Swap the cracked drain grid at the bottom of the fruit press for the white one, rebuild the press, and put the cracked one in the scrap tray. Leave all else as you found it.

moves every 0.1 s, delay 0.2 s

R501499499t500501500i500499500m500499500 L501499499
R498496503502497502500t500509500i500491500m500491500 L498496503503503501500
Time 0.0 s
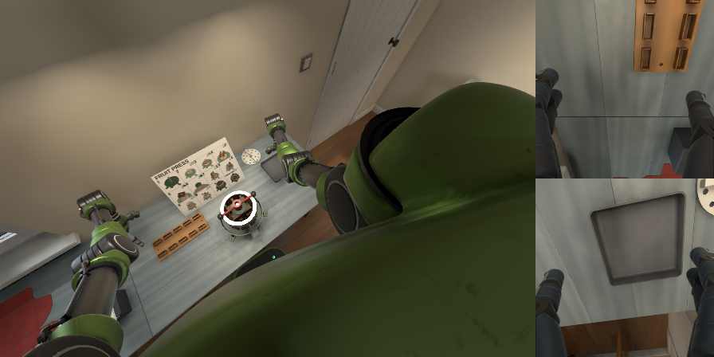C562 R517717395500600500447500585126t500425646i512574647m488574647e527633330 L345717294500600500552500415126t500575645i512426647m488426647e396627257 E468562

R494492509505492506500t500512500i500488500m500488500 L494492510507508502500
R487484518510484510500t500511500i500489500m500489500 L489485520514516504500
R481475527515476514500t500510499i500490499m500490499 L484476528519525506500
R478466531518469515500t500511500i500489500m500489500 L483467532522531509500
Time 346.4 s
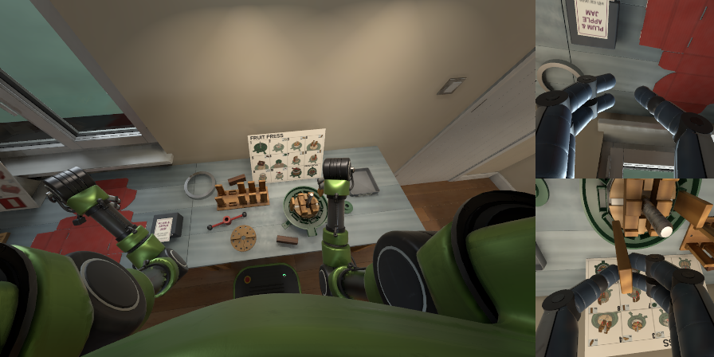C559 R567675343486596524402491480006t500488644i512511647m488511646e553656246 L350658315497598518401500484019t500519646i512482647m488483646e422651259 E494559

R505529496
R502515498500501500500
hold
hold
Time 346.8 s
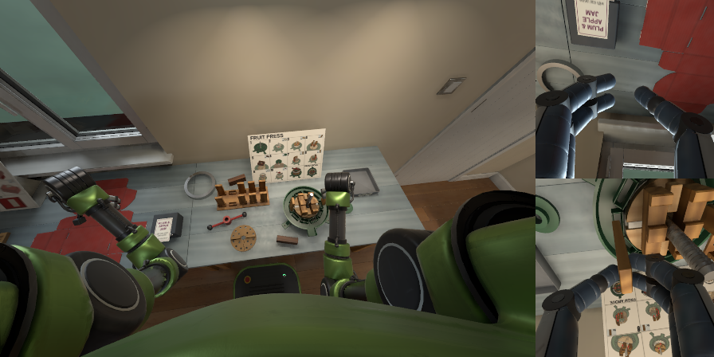C559 R571688340488596525401492486006t500488644i512511647m488511646e553655240 L350659315497598517401500484019t500519646i512482647m488483646e422651259 E494559

hold
R500500499
R500501499500500501500
R499503499499499503500
R499505500
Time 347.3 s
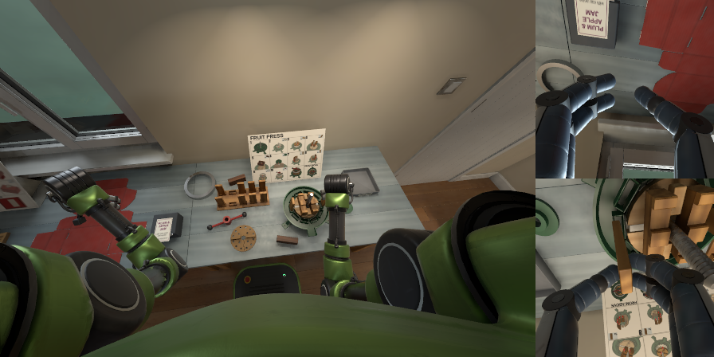C559 R570689340488596525401491486006t500488644i512511647m488511646e553655240 L350659315497598517401500484019t500519646i512482647m488483646e422651259 E494559

R500506500
R500507500
R500507499
R500507499
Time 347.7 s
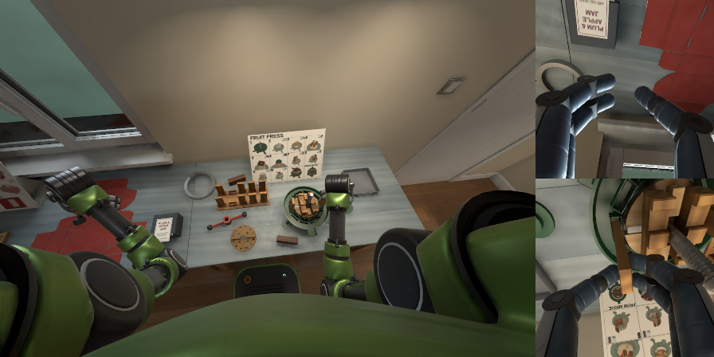C559 R570691340486596524402489486006t500488644i512511647m488511646e553655240 L350659315497598517401500484019t500519646i512482647m488483646e422651259 E494559

R501507499t500518492i500482491
R501507499
R501507499
R501507499
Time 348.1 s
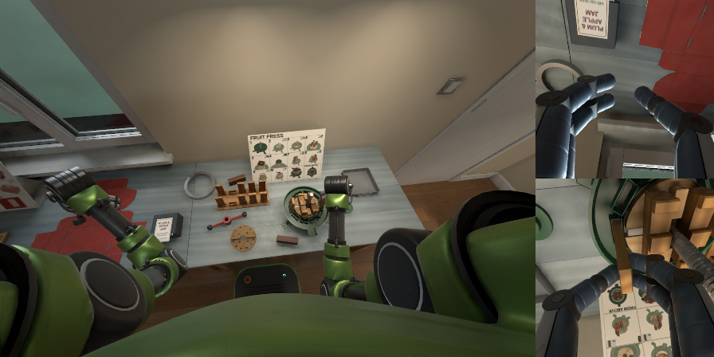C559 R570693340486596524402489486006t500488645i512511646m488511646e553655240 L350659315497598517401500484019t500519646i512482647m488483646e422651259 E494559

R501507499
R501507499
R501506499
R501504499
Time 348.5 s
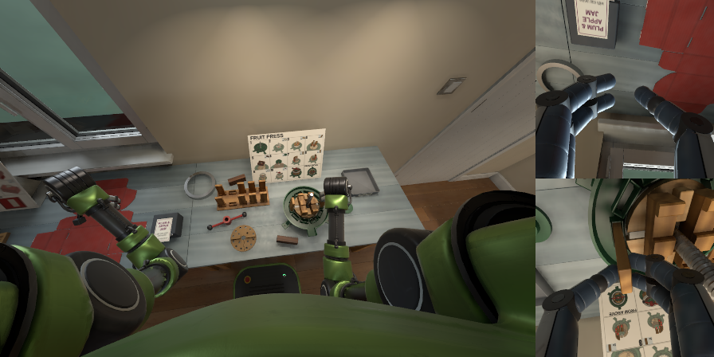C559 R570696340486596524402489486006t500488645i512511646m488511646e552655239 L350659315497598517401500484019t500519646i512482647m488483646e422651259 E494559

hold
R501501499
hold
hold
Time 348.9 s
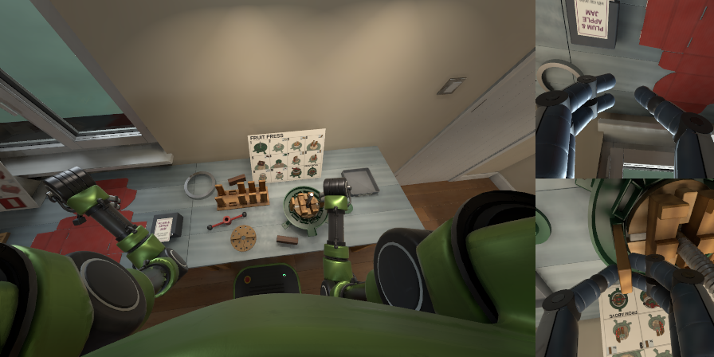C559 R570697340486596524402489486006t500488645i512511646m488511646e552655239 L350659315497598517401500484019t500519646i512482647m488483646e422651259 E494559

hold
Rt500509496i500491496m500492496
R500498499t500500499i500499500m500499500
Rt500498500i500501500m500501500
Rt500498500i500503500m500503500
R501498499t500497500i500504500m500504500
R501495499i500504500m500504500
R501485498i500504500m500504500
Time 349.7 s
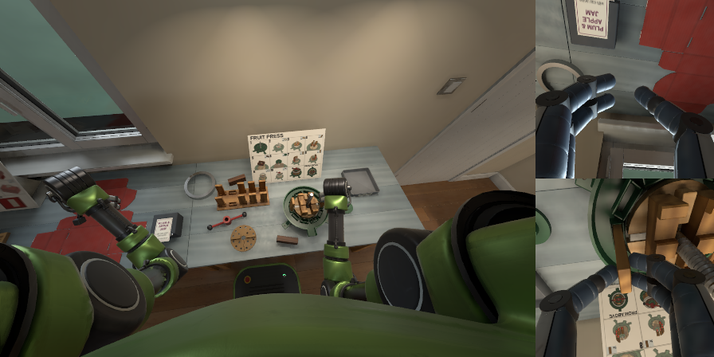C559 R570697340486596524402489486012t500485645i512513647m488513646e552655239 L350659315497598517401500484019t500519646i512482647m488483646e422651259 E494559

R501473497
R501459498t500499501i500502500
R498450499500499500500
R484448502500495500500
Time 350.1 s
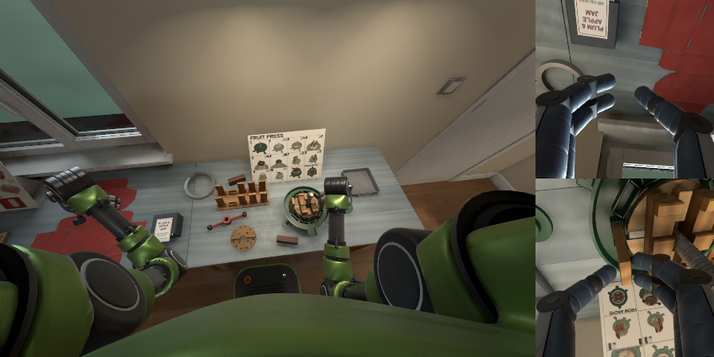C559 R570692339486596524402489486018t500483645i512517647m488517646e552655240 L350659315497598517401500484019t500519646i512482647m488483646e422651259 E494559

R468454505499490500500t500499500
R450467509498484500500
R438481512498479500500
R431494512498477500500
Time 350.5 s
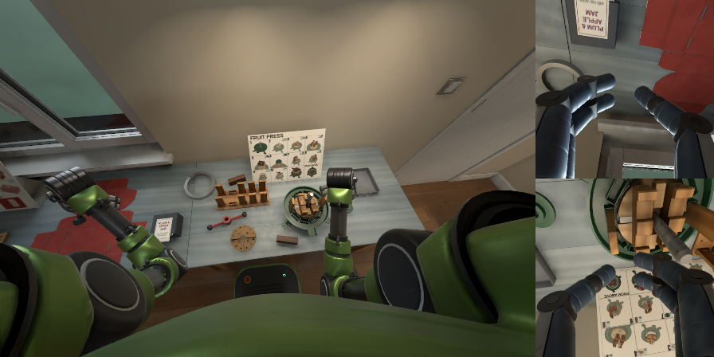C559 R565677340485596523403489480019t500481646i512518647m488518646e553656246 L350659315497598517401500484019t500519646i512482647m488483646e422651259 E494559

R429502511498475499500
R428506511499475499500
R427508511499475500500
R427509512499475500500
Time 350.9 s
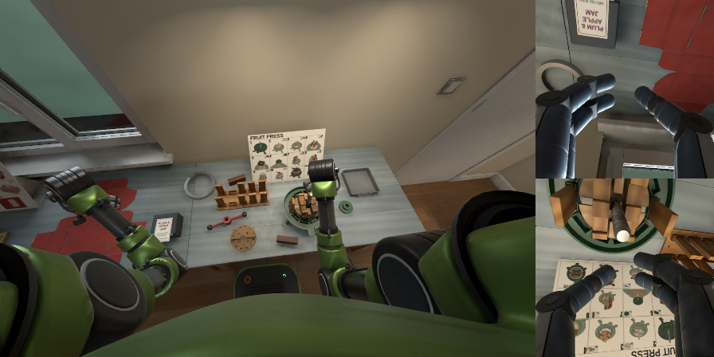C559 R544674344481597516410490457020t500481645i512518647m488518646e553656252 L350659315497598517401500484019t500519646i512482647m488483646e422651259 E494559

R427510512499475500500
R427510512499475499500
R428510511499475499500
R427510510499475499500
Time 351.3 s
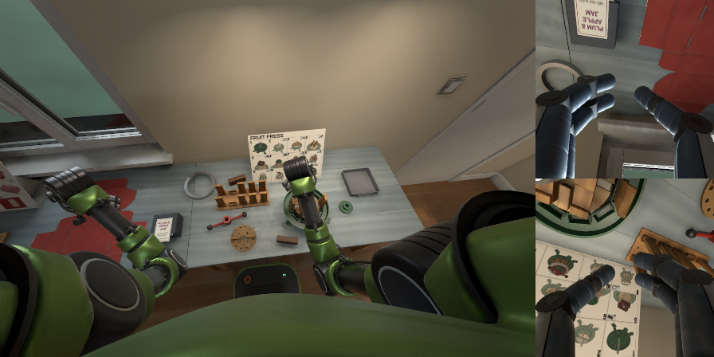C559 R521677348479597510424490435020t500481645i512518647m488518646e549655259 L350659315497598517401500484019t500519646i512482647m488483646e422651259 E494559

R426510511499475500500
R425510511500475500500
R424509512500475499500
R424509512500475499500
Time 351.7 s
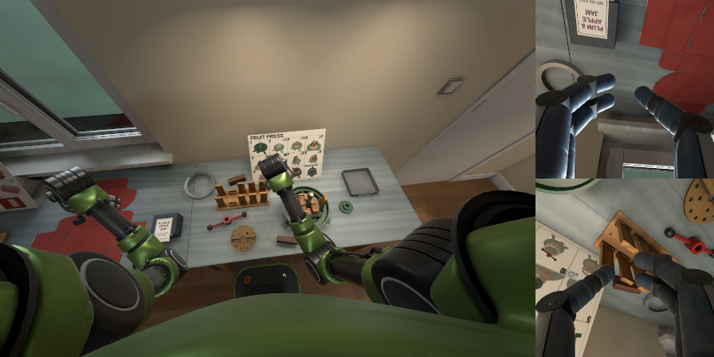C559 R498680352479598502444490418020t500481645i512518647m488518646e542653268 L350659315497598517401500484019t500519646i512482647m488483646e422651259 E494559

R425508513500475499500
R426508514500476499500
R427509514500476500500
R427510514501476499500
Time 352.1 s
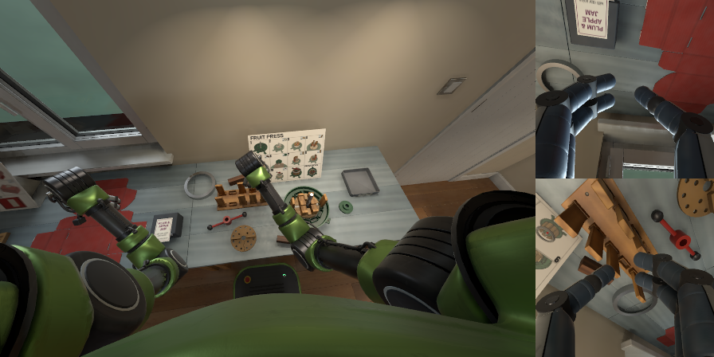C559 R475683356482598497468491406020t500481645i512518647m488518646e530648277 L350659315497598517401500484019t500519646i512482647m488483646e422651259 E494559

R428513513501475499500
R431521512501476499500
R436530510501478500500
R451541508501484500500
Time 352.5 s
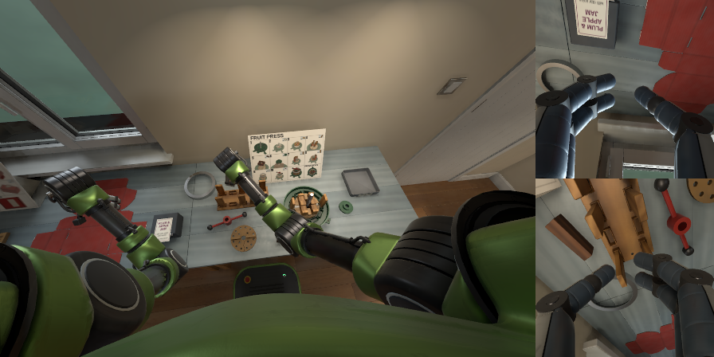C559 R452687360485599492493491401020t500481645i512518647m488518646e517640286 L350659315497598517401500484019t500519646i512482647m488483646e423651258 E494559

R468548505501489501500
R485548502
R495541499
R501528498
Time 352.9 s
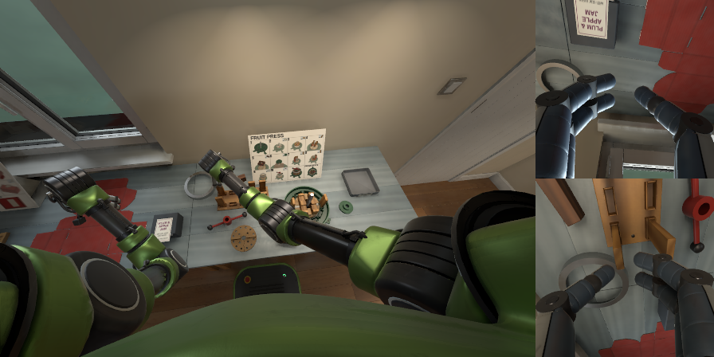C559 R437699363488599490511491401020t500481645i512518647m488518646e508631293 L351659314497598517401500484019t500519646i512482647m488483646e423651258 E494559

hold
hold
hold
hold
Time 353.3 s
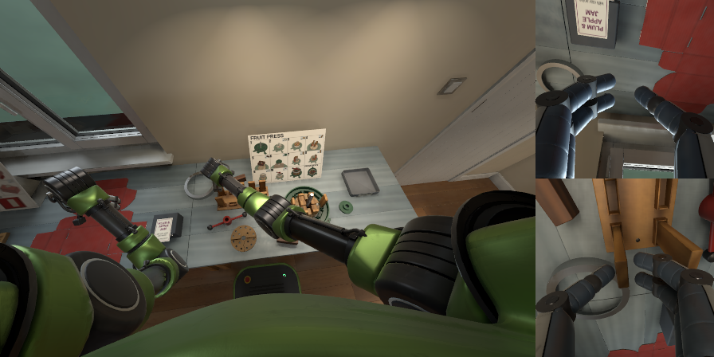C559 R436708363487599490512492401020t500481645i512518647m488518646e506630293 L351659314497598517401500484019t500519646i512482647m488483646e423651258 E494559

hold
hold
hold
R501498500
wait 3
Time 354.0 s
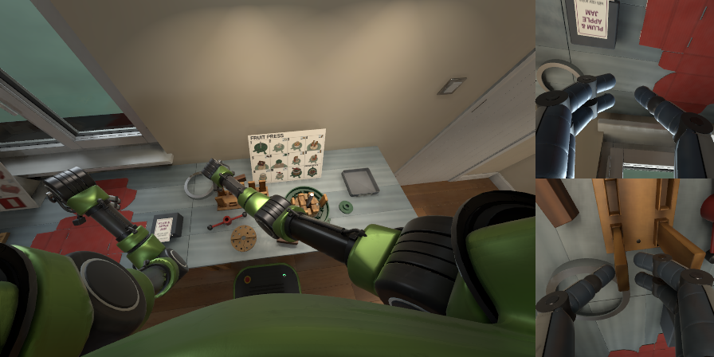C559 R436708363487599490512492401020t500481645i512518647m488518646e507630294 L351659314497598517401500484019t500519646i512482647m488483646e423651258 E494559

R502499500t500504500i500495500m500496500
R501499501500501500500t500505500m500495500
Rt500505500i500495500
Rt500505500i500494500m500495500
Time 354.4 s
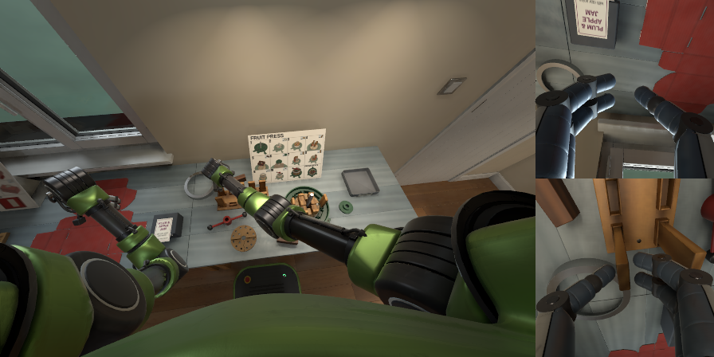C559 R436708363487599490512492401015t500484645i512515647m488515647e506630294 L351659314497598517401500484019t500519646i512482647m488483646e423651258 E494559

R501499500500500500500t500505500i500495500m500495500
Rt500500499i500499500m500498500
R502498499t500508496i500494497m500495497
R502495499t500516492i500488494m500489495
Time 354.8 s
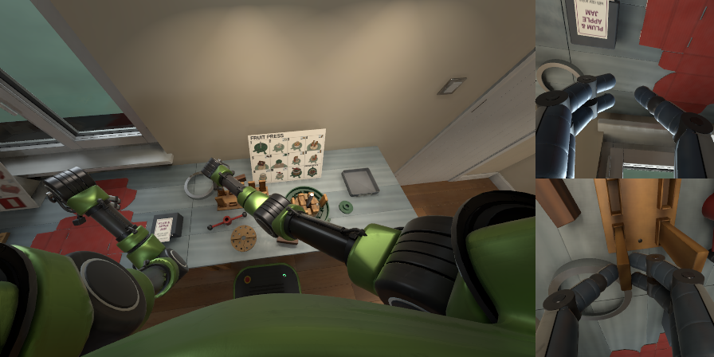C559 R436708364487599490511491401009t500486646i512512648m488512647e506629294 L351659314497598517401500484019t500519646i512482647m488483646e423651258 E494559

R502483499t500522489i500484492m500485493
R502470499t500520490
R503454499i500484493
R506444497m500485493
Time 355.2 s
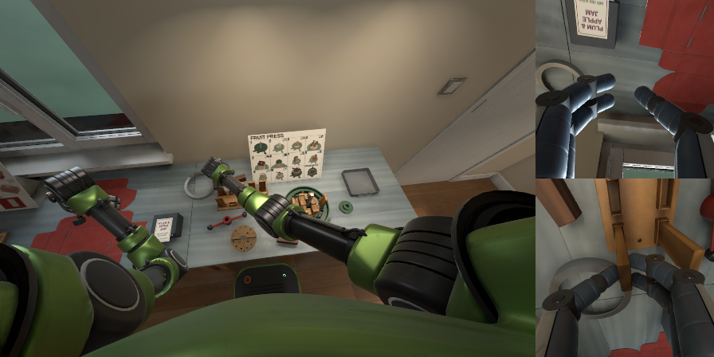C559 R436705364487599490511491401006t500488644i512511646m488512646e507630293 L351659314497598517401500484019t500519646i512482647m488483646e423651258 E494559

R518440493500503499500
R532443488500505499500
R548453483499508498500
R559462478499509498500
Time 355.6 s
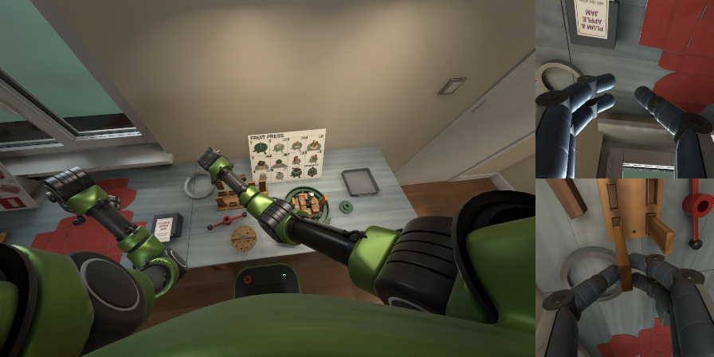C559 R440688362487599491509492401006t500488644i512511646m488511646e511635290 L351659314497598517401500484019t500519646i512482647m488483646e423651258 E494559

R567472475499511497500
R570478473499511497500
R571482472499512497500
R570484473499512497500
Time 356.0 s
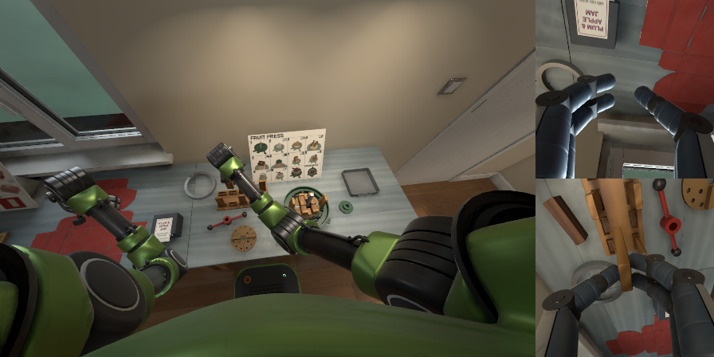C559 R458677356488599492499492400006t500488644i512511646m488512646e522644282 L351659314497598517401500484019t500519646i512482647m488483646e423651258 E494559

R570484472499512497500
R569484471499512497500
R570483470499511497500
R571484470499511497500
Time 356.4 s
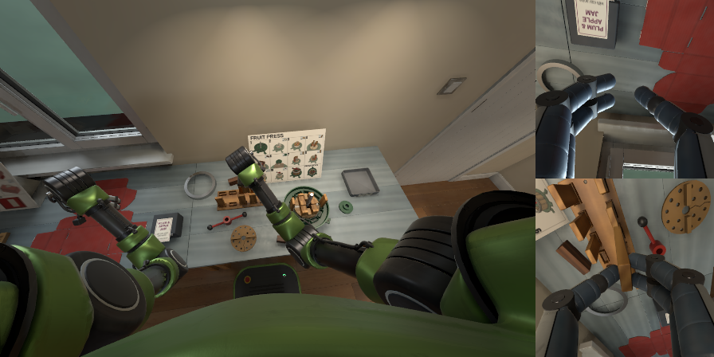C559 R479672347489599493486491401006t500488644i512511646m488512646e534650273 L350659315497598517401500484019t500519646i512482647m488483646e422651259 E494559

R572484470499511496500
R572485469499512497500
R572485469499512497500
R571485469499513497500
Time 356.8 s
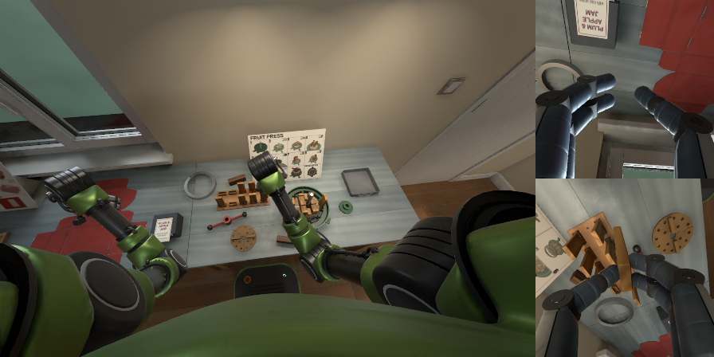C559 R501667338491599494474491404006t500488644i512511646m488512646e544654264 L350659315497598518401500484019t500519646i512482647m488483646e422651259 E494559

R570488471499515498500
R567493473499519499500t500518491i500484492m500484493
R558500477500522501500
R547507482502524503500
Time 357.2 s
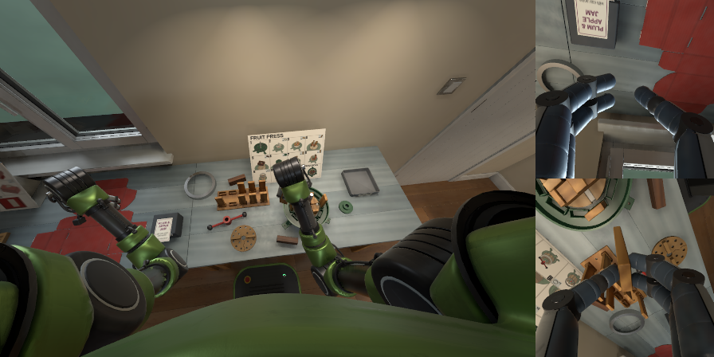C559 R522663329491599494459491409006t500488644i512511646m488511646e551656254 L350659315497598518401500484019t500519646i512482647m488483646e422651259 E494559

R534514487503525504500
R523518491504524504500
R514521494504521504500
R508525496503516503500
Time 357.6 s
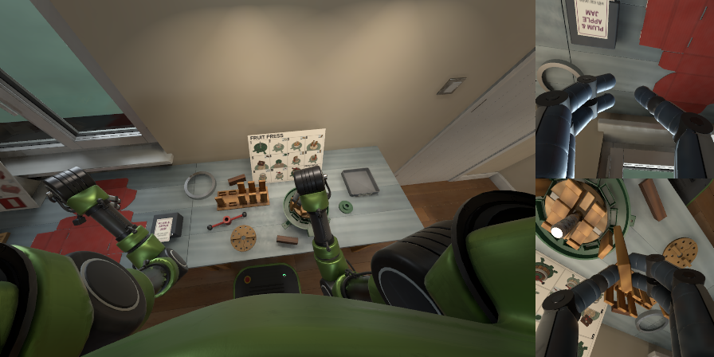C559 R534666325486599499438491422006t500488644i512511646m488511646e556656243 L350659315497598518401500484019t500519646i512482647m488483646e422651259 E494559

R505536498
R503548499
R502550499
R502544499
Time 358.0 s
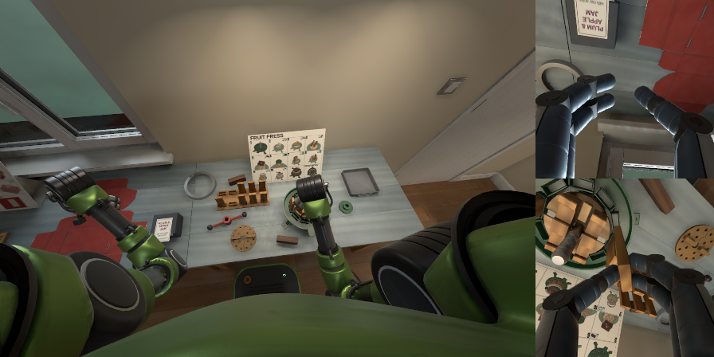C559 R536676324484599504428491431006t500488644i512511646m488511646e558655236 L350659315497598517401500484019t500519646i512482647m488483646e422651259 E494559

R501529499
hold
R501506499
hold
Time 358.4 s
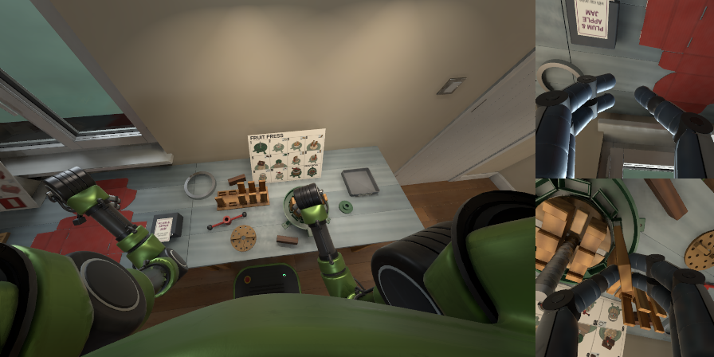C559 R536688324484599504428491432006t500488644i512511646m488511646e560654232 L350659315497598517401500484019t500519646i512482647m488483646e422651259 E494559

hold
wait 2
R501501499
R501503498501501501500
R501505498t500517492
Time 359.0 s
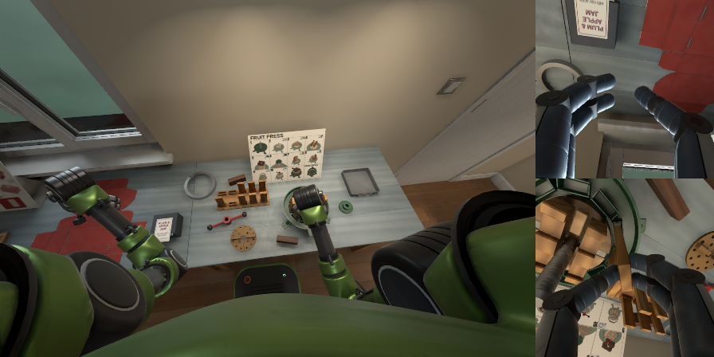C559 R536688324484599504428491431006t500488644i512511646m488511646e560654231 L350659315497598517401500484019t500519646i512482647m488483646e422651259 E494559

R501507499
R501507499
R501507499
R501507499
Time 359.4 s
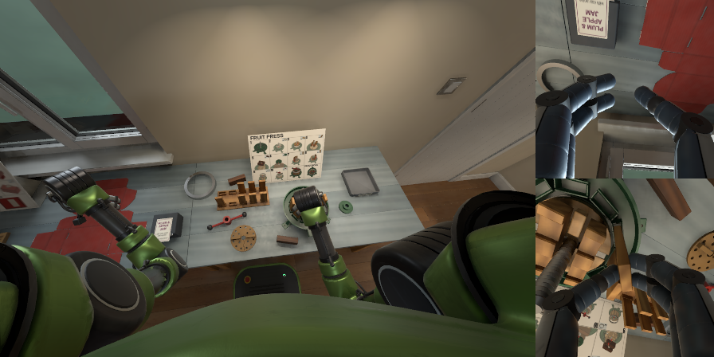C559 R536690324483598505427491432006t500488644i512511646m488511646e560654230 L350659315497598517401500484019t500519646i512482647m488483646e422651259 E494559

R500507499
R500507499
R501507499
R501507499
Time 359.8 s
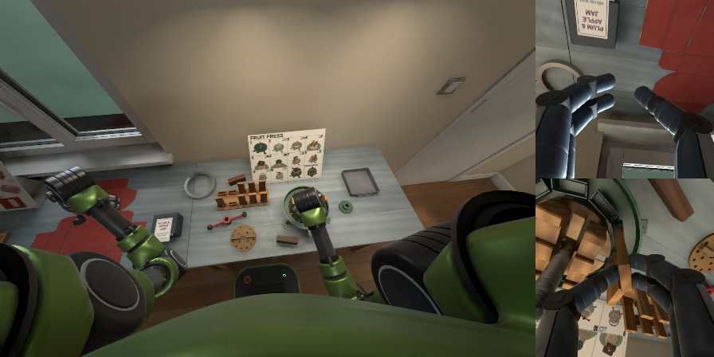C559 R536692324483598505427491432006t500488644i512511646m488511646e560654230 L350659315497598517401500484019t500519646i512482647m488483646e422651259 E494559

R501507499
R501507500
R501506500
R501505499
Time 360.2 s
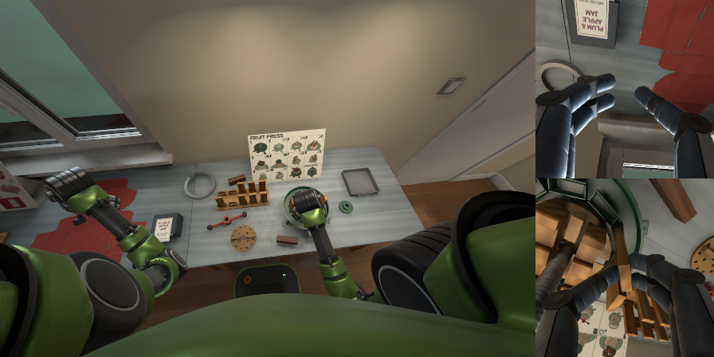C559 R536695324483598505427491432006t500488644i512511646m488511646e561653229 L350659315497598517401500484019t500519646i512482647m488483646e422651259 E494559

hold
R501501499
hold
hold
